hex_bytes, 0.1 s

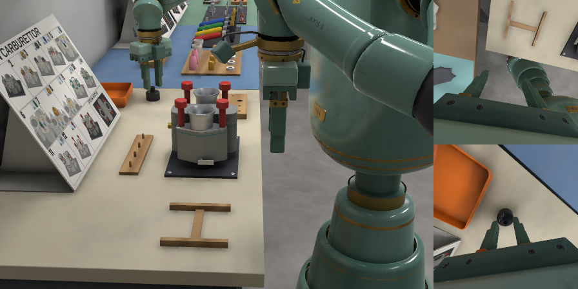R -181 480 1519, 1 100 0, 72 -1 70, 30. L 90 335 802, 0 100 0, 6 0 100, 72. Base. Camera 529, 0 40 92, 100 1 0

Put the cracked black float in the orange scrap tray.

80280680D80E8087F3B9180080080080080080058F800800800
